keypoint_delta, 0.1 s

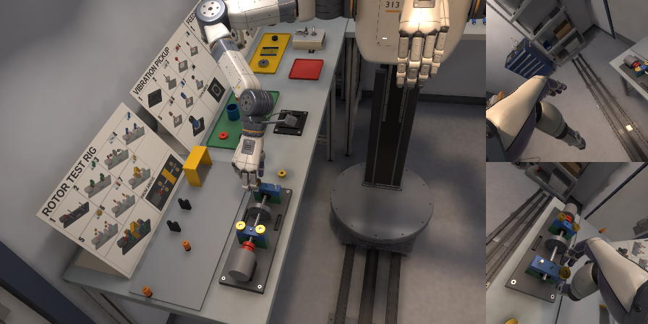R -97 851 717, 1 100 -1, -39 0 -92, 39, tips 14 20 124, 23 74 125, 6 74 126, -10 39 65, -22 39 59. L 236 462 640, 0 100 0, 31 0 95, 96, tips 15 12 123, 21 -106 124, 4 -106 125, -13 -107 122, -28 -104 102. Base. Camera 948, -12 73 68, 99 16 0

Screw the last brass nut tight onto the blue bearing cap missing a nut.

R500473501501499503498499495t500500500i500500500m500501500r500501501l500500500 L500500500 B500500500
